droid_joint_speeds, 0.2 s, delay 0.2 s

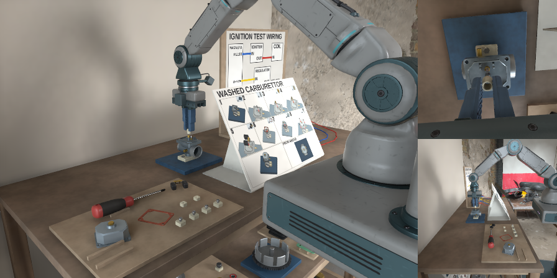R joints -5 47 1 83 -2 50 88, 656 62 125, 0 0 -100, -99 -15 0, 12. Torso joints 614. Base. Camera -223 633 407, 77 -57 -30, -60 -80 0

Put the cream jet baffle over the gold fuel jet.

[-0.02, 0.02, 0.00, 0.03, 0.00, -0.05, 0.01, 1.00, 0.000, 0.000, 0.000, 0.00]
